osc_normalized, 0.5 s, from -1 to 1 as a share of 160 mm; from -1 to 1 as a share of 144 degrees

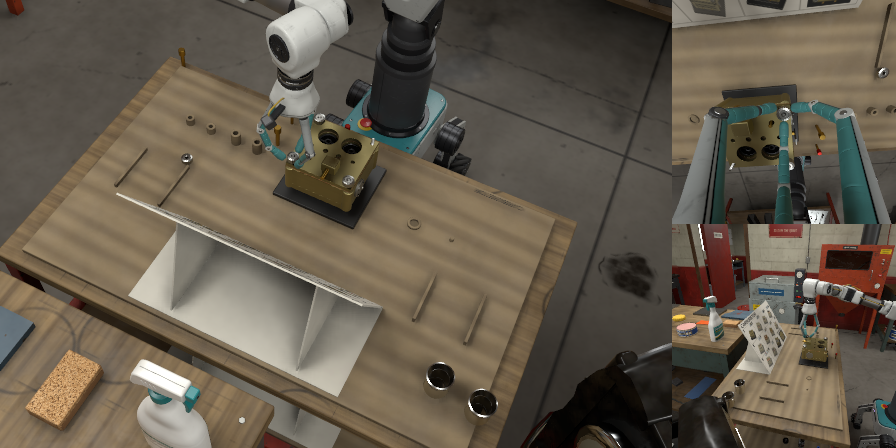R 673 61 129, 0 0 -100, -50 -87 0, 26, tips 0 -20 199, 17 9 199, -17 10 199. Base. Camera 1451 535 1250, -51 -24 -83, -51 86 7

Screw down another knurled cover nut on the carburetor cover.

[0.001, -0.004, -0.007, 0.000, 0.000, -0.001, 0.96, 0.000, 0.060, -0.014, -0.062, -0.034, -0.021, 0.064, -0.038, -0.015, 0.000, 0.000, 0.000]
